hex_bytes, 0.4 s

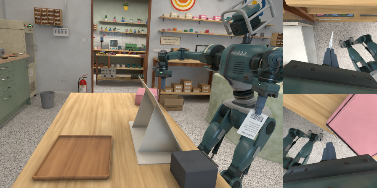R 170 312 1466, 4 99 -9, -79 9 61, 0. L 474 245 790, -7 100 4, 7 -3 100, 0. Base. Camera 1244, 1 24 97, 100 -5 0

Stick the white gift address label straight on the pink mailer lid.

800800800800800800FF27C882E7EF7BA7D77C1FFF800800800
